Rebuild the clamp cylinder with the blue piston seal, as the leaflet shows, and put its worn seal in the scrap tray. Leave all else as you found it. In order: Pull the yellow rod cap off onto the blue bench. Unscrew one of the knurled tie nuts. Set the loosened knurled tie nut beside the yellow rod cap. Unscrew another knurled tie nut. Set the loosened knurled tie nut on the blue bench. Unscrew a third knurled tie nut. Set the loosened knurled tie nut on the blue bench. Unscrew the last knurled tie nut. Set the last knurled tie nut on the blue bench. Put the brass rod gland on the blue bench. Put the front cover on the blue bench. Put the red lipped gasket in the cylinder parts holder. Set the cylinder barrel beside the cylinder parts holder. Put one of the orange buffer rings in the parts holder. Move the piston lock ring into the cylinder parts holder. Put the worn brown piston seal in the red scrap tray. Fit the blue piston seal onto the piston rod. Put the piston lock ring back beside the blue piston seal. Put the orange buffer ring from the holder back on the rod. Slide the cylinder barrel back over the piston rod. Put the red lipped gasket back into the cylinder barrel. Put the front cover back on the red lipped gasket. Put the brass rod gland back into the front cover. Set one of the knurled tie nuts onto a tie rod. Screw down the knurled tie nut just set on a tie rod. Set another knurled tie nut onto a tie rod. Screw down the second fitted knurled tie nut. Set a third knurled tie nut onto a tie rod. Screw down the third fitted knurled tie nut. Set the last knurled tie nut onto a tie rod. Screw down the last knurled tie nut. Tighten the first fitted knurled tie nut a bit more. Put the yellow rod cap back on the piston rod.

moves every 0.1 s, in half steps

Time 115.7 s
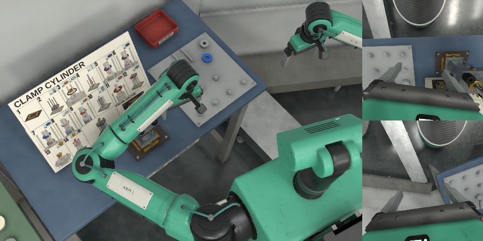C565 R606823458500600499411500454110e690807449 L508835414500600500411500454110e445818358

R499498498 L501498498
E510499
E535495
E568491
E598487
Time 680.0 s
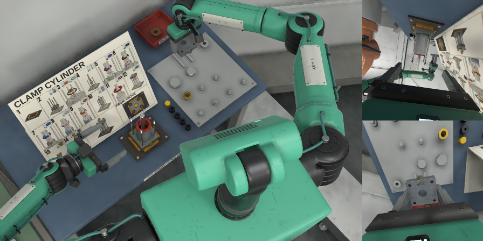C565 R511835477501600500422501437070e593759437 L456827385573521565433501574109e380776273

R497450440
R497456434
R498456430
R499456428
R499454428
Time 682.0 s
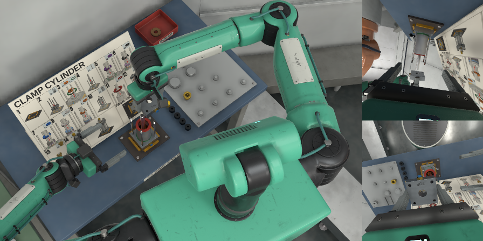C565 R482810405501600499422500437070e569750438 L456827385573520565433501574109e380776273

R468514457
R485520476
R501520492
R506512500
hold
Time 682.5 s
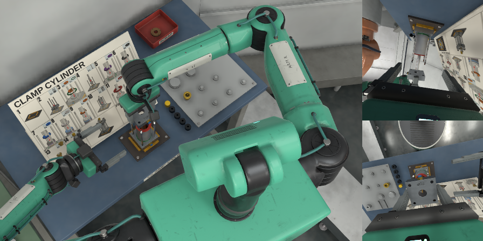C565 R478814400501600499422500437070e563754436 L456827385573521565433501574109e380776273

hold
hold
R503498499
R504500499
R506502500
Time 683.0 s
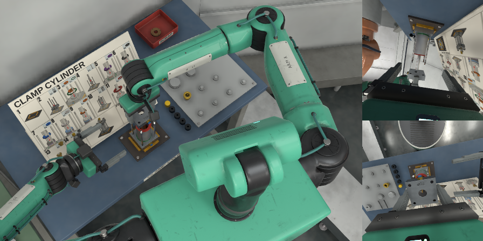C565 R478815400501600499422500437070e563754436 L456827385573520565433501574109e380776273

R504504499
R503506499
R503508499
R504510499
R504510499
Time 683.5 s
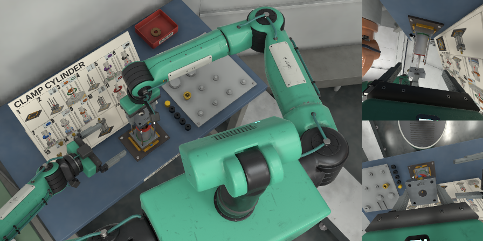C565 R478817400501600499422500437070e564755436 L456827385573520565433501574109e380776273

R504508499
R504508499
R504508499
R504508499
R504508499
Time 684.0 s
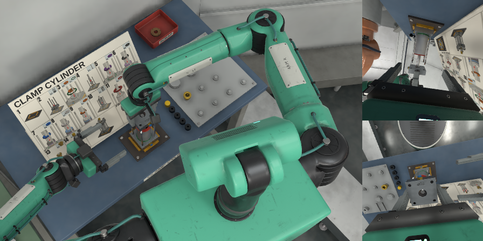C565 R479820400500600499422500437070e564757436 L456827385573520565433501574109e380776273

R503508499
R503508499
R501508496
R503506497
R503504499
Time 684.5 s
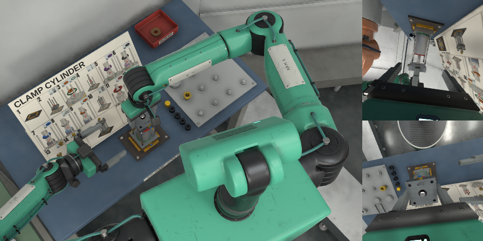C565 R479823400501600499422500437070e564758436 L456827385573520565433501574109e380776273

R503502499
R503502499
hold
R502500501
hold
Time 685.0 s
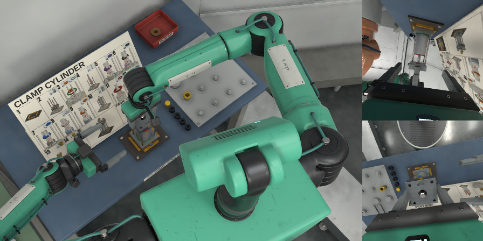C565 R478824400500600499422500437070e564759436 L456827385573520565433501574109e380776273

hold
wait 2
R502498501
R502500501
R504502499
R504502499
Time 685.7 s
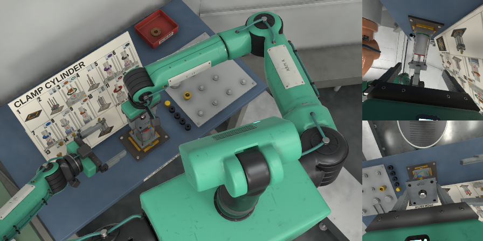C565 R478825400500600499422500437070e564759436 L456827385573520565433501574109e380776273

R503502499
R503500499
R503502499
hold
R503500499
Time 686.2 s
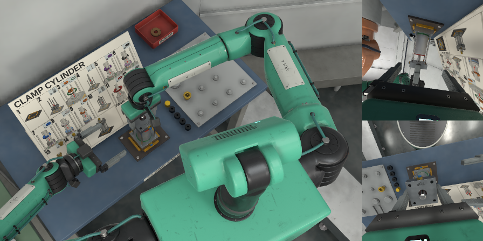C565 R478826400501600499422500437070e564760436 L456827385573520565433501574109e380776273

R503500499
R503500497
R503500497
R504500499
R504500499
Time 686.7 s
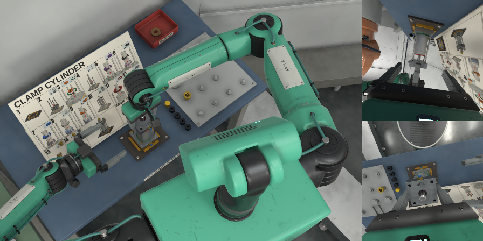C565 R479827400500600499422500437070e564760436 L456827385573520565433501574109e380776273

R504500499
R504500499
R502502501
R502502501
R504502499
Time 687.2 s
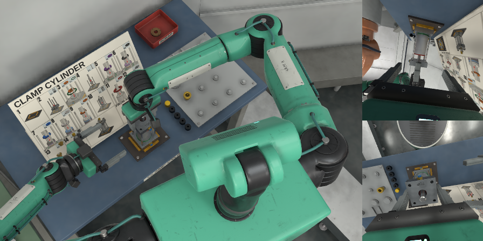C565 R479828400500600499422500437070e564761435 L456827385573520565433501574109e380776273

R504500499
R503500499
R503500499
R504500499
R504500499
hold
R502502501
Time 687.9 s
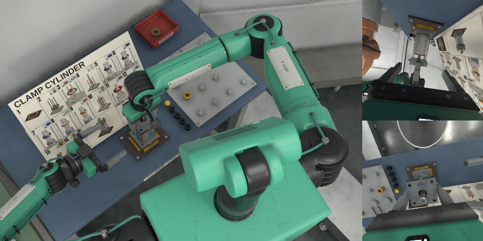C565 R479829400501600499422500437070e564761435 L456827385573520565433501574109e380776273

R503496499
hold
hold
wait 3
R502498501
R502498501500498500500
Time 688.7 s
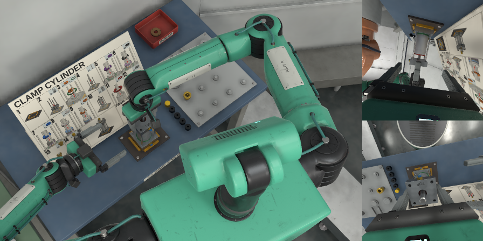C565 R479829400500600499422500437070e564761435 L456827385573520565433501574109e380776273

R502496501
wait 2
R503498499
hold
R501500498
hold
